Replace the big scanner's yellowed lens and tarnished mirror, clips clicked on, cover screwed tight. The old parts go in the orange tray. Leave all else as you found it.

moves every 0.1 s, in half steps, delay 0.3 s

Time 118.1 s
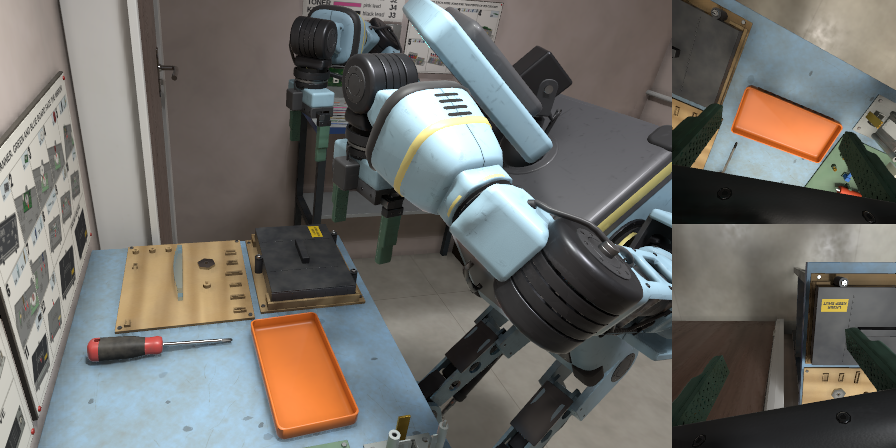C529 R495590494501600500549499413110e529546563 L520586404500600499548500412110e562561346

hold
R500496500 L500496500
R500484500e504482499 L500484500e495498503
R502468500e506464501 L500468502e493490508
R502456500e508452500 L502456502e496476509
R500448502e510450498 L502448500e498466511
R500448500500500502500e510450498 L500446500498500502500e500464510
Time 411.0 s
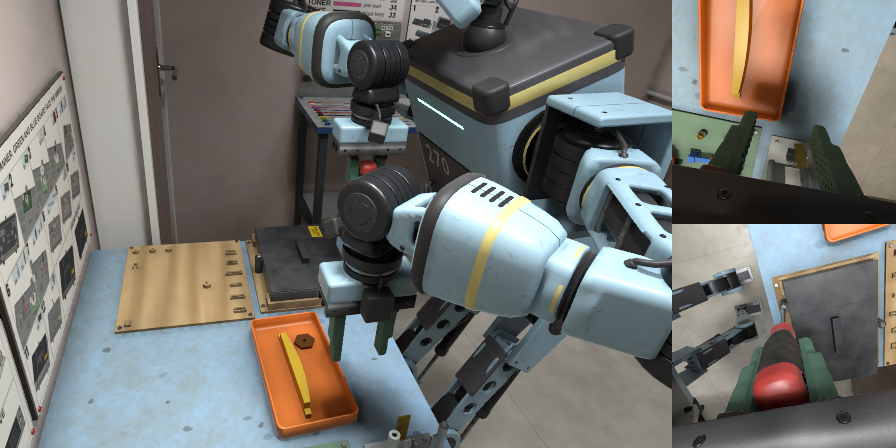C529 R522590441500600502408501461029e483533508 L520611373500600500596500527050e585557331

R499500496500378500500
R500500498500380500500e499518494
R502500498500380500500
R502500498500378502500
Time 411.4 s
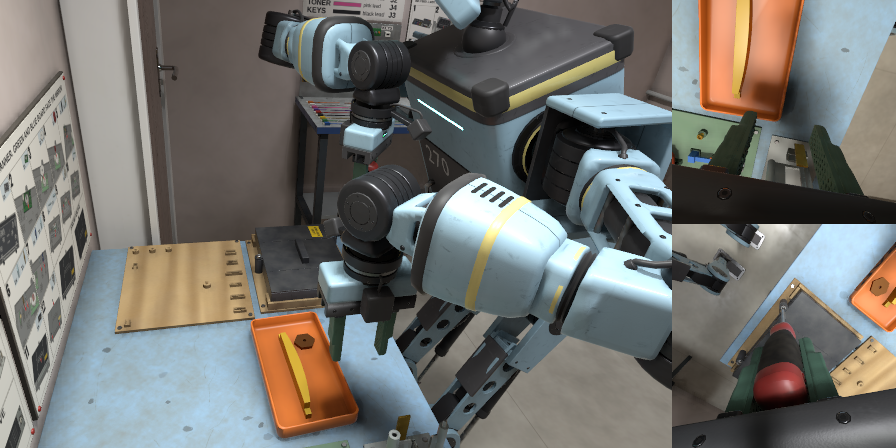C529 R522590441499600501473501404029e482539506 L520611373500600500596500527050e585558331

R502502498500380502500
R504502497500380500500e499516496
R504510499500380500500
R504518499500386500500
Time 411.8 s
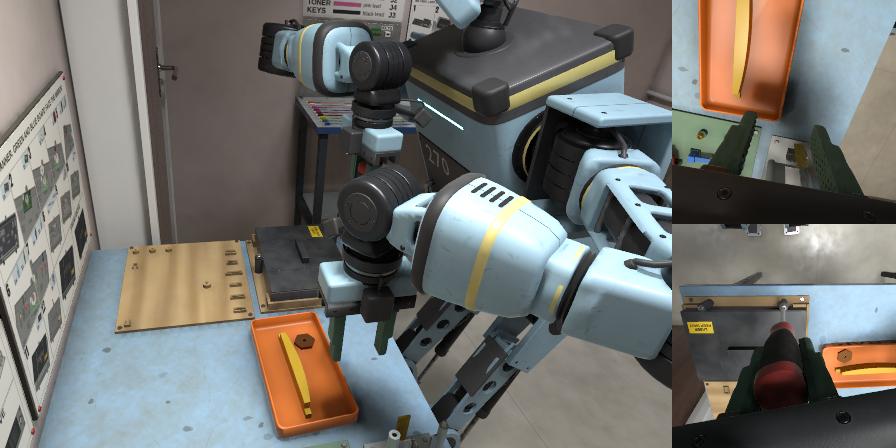C529 R522590440498600500559501419029e481543505 L520611373500600500596500527050e585558331

R502514500500428500500
R500508502500472502500
hold
hold
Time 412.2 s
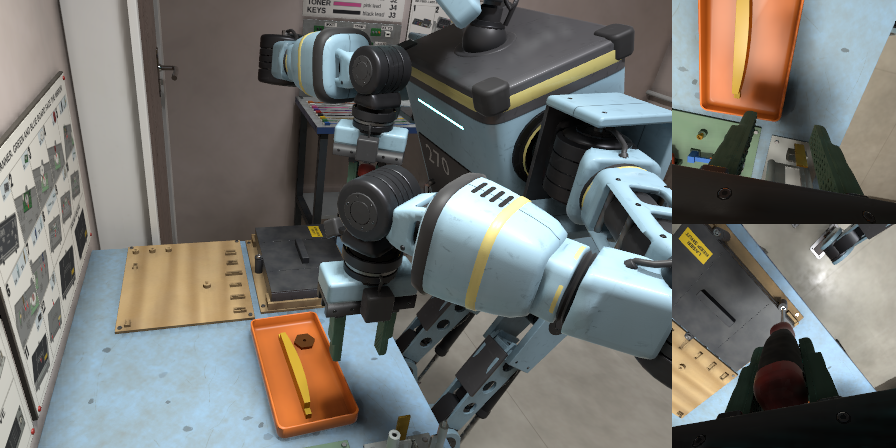C529 R523591440499600499599501488029e481548504 L520611373500600500596500527050e585558331

R496508501502552500500
R496508501502602498500
R496508501502622500500
R496508503502622500500e501480504
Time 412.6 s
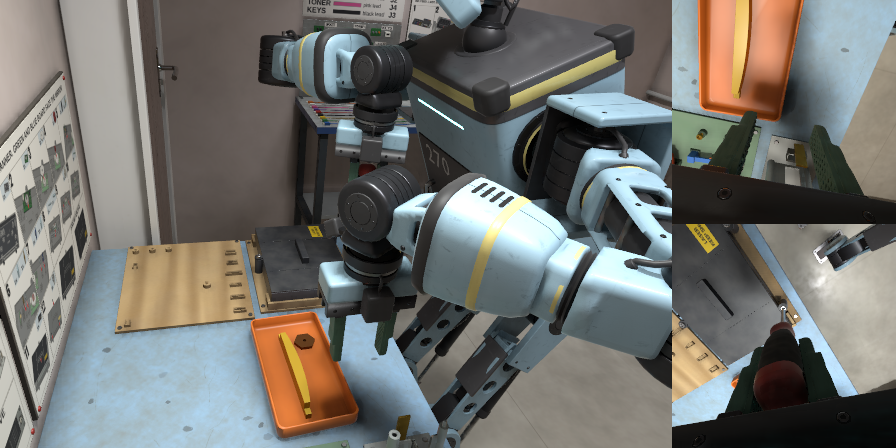C529 R523591440499600498600501490029e481548504 L520611373500600500596500527050e585558331

R496508503500622500500
R497508505500624500500
R499506504500624500500
R499506504500624498500
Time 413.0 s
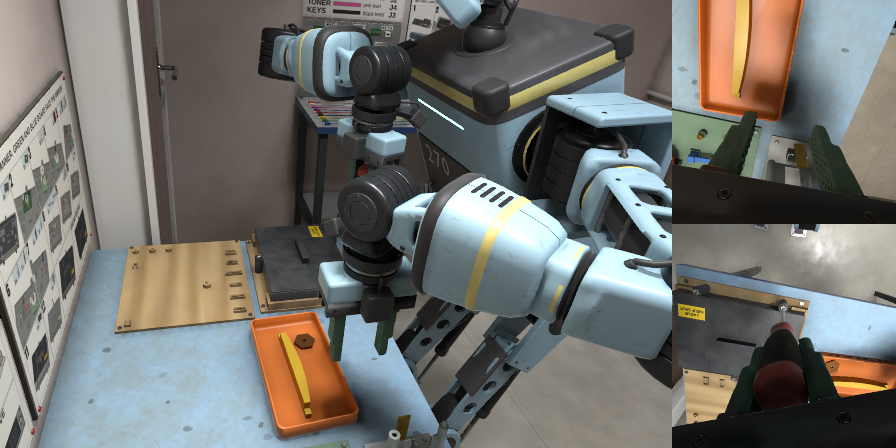C529 R522591440499600500556501417029e481545505 L520611373500600500596500527050e585558331

R499506504500624498500
R501506504500624498500e503478505
R500506502500624500500
R502506502500624500500
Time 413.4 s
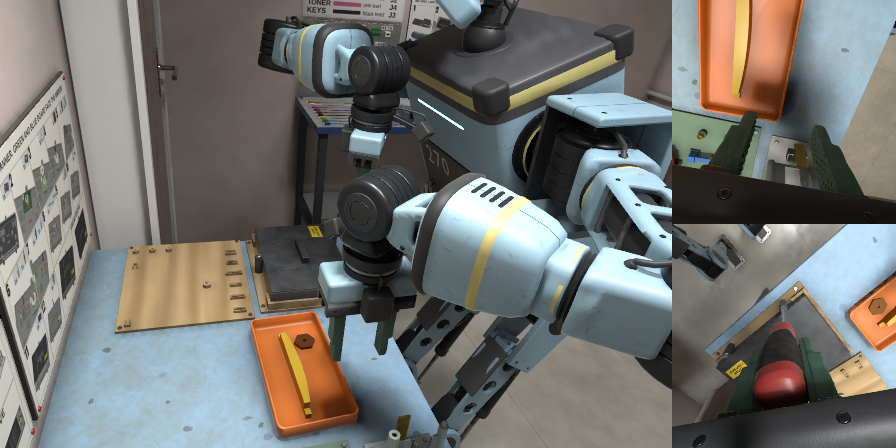C529 R522591441499600501471500404029e481542506 L520611373500600500596500527050e585558331

R502506502500624500500
R502506502500624500500
R502506502500622498500e505472505
R502506500500624500500
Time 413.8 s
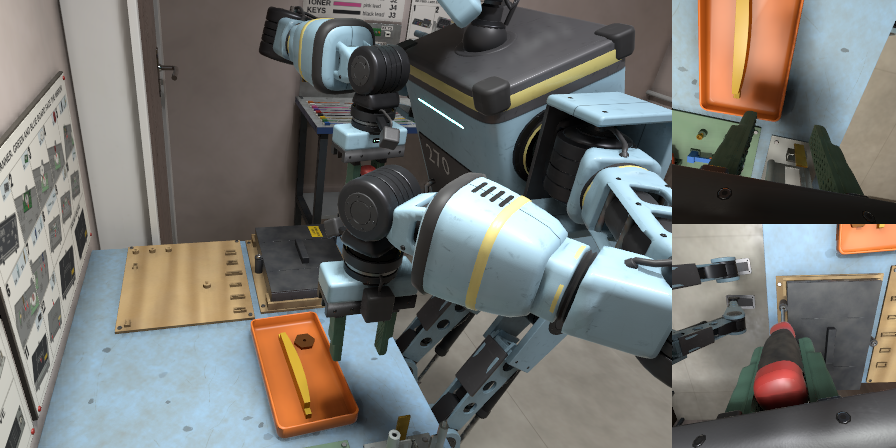C529 R523591441500600502407500463029e482537507 L520611373500600500596500527050e585557331

R504506499500622500500
R504506499500624500500
R502506498500622500500
R501506496500622498500
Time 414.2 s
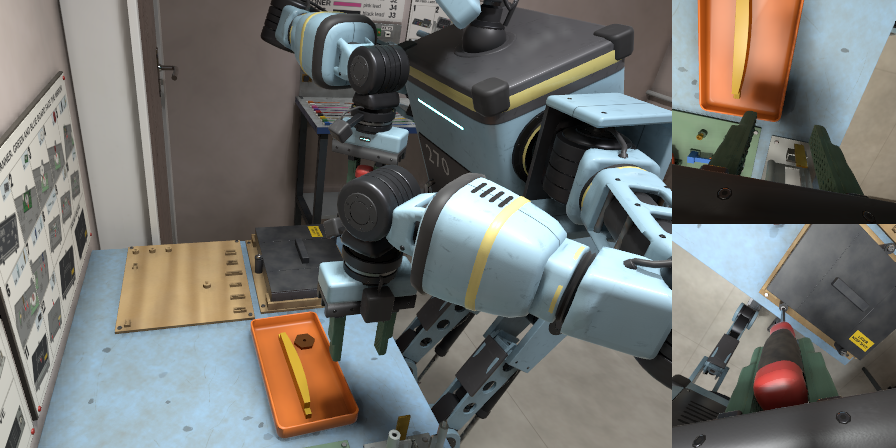C529 R523592442501600501413500550029e483531508 L520611373500600500596500527050e585558331

R501506496500624500500
R501504496500614500500
R502496498500574500500
R500486500500520500500
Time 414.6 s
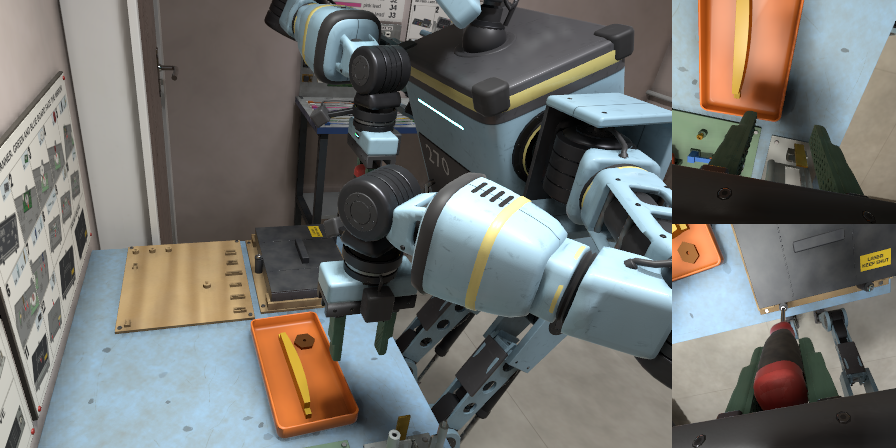C529 R524592441501600500484500599029e485525508 L520611373500600500596500527050e585558331

R498486502500458500500e497502505
R498494502500408500500e488522502
R498500502500386500500
R496500503500380500500
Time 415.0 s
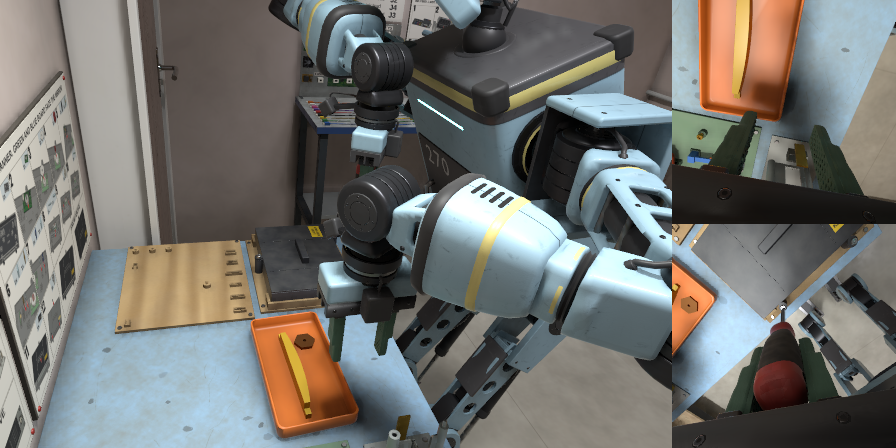C529 R524590441500600500520500598029e487521508 L520611373500600500596500527050e585558331

R496500503500380502500
R496500503500380502500e491528496
R498500500500378500500
R496500501500378500500
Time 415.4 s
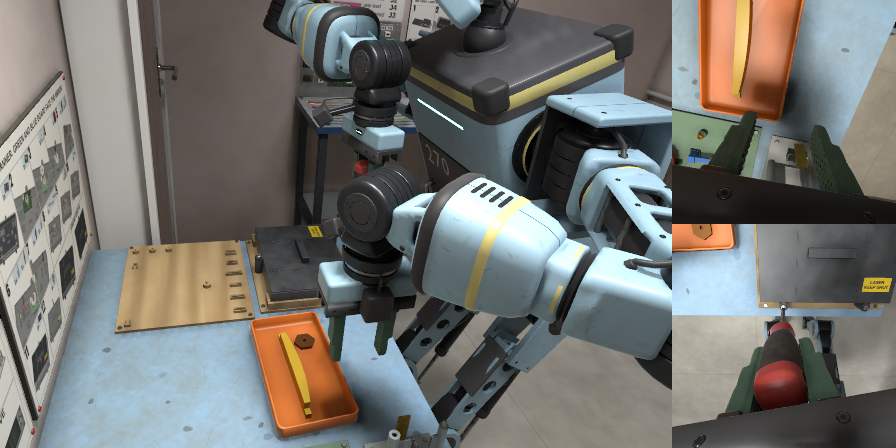C529 R523590441501600501441500580029e485527509 L520611373500600500596500527050e585558331

R496502501500380500500
R496500499500380502500e497518495
R497500496500380502500
R499500496500380500500
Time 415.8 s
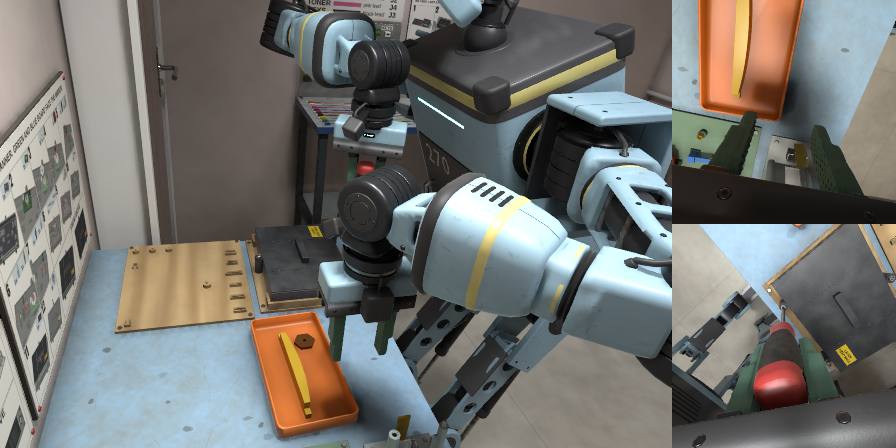C529 R523590442500600501400500504029e483534508 L520611373500600500596500527050e585557331

R500500498500380500500
R498500498500380500500
R500500498500380500500
R499500496500378500500e499518494
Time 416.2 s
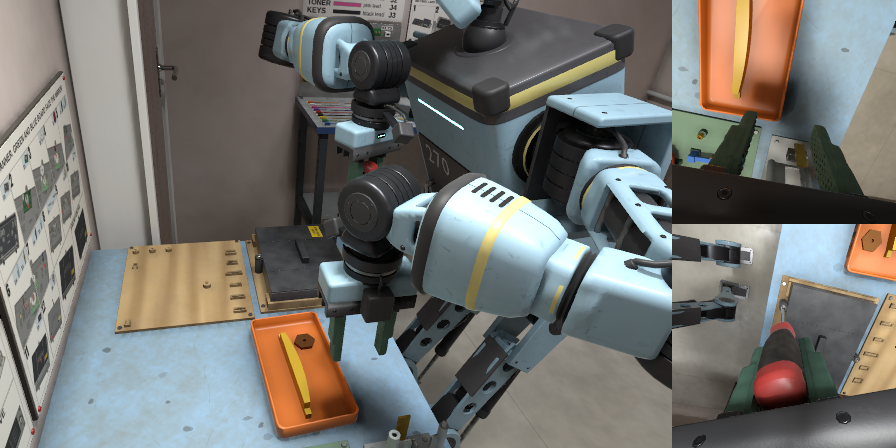C529 R522590441499600501434500425029e482539506 L520611373500600500596500527050e585558331

R501500496500378502500
R502500498500378502500
R504500497500380500500
R504502499500380500500e500514498
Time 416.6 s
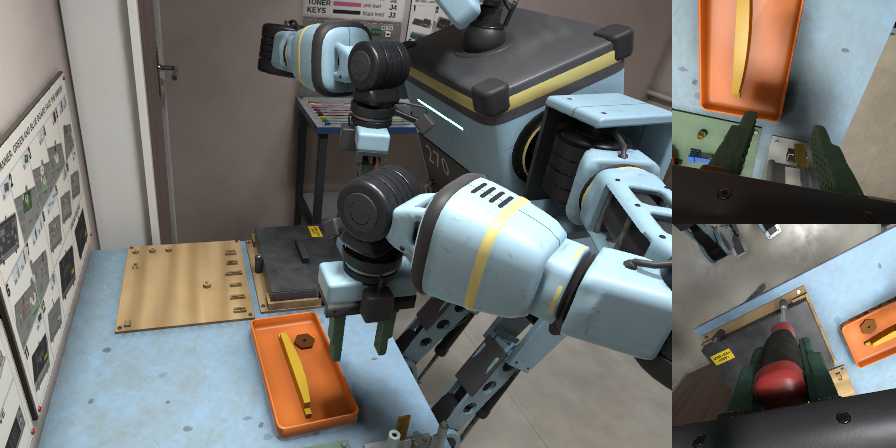C529 R522590440499600500518501402029e481544505 L520611373500600500596500527050e585558331

R504510499500380502500
R502518500500388502500
R502516500502428500500
hold
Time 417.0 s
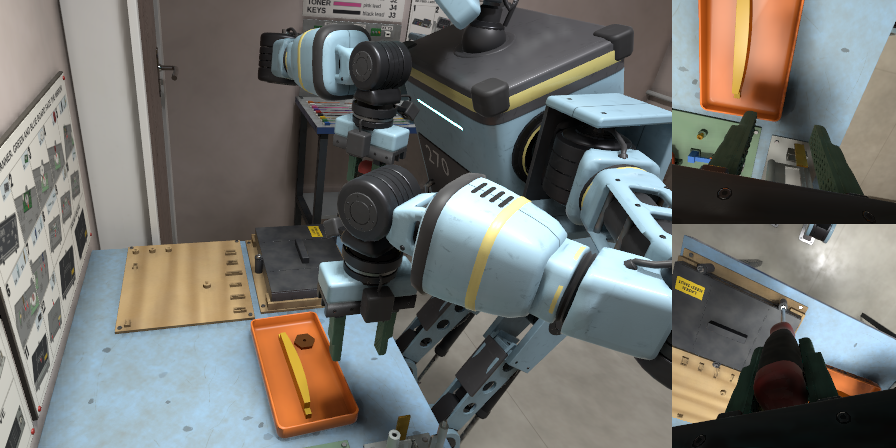C529 R523590440499600499588501452029e481547504 L520611373500600500596500527050e585558331

hold
R500508502500500500500
hold
hold
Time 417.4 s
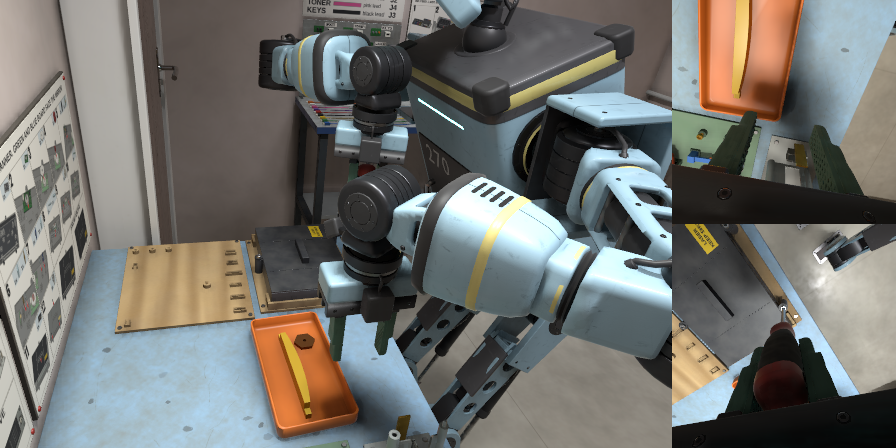C529 R523591440499600499600501493029e481550504 L520611373500600500596500527050e585557331

R498506500502550500500e501464506
R496506501502600500500
R496506501502622500500e502466508
R496506503500624500500
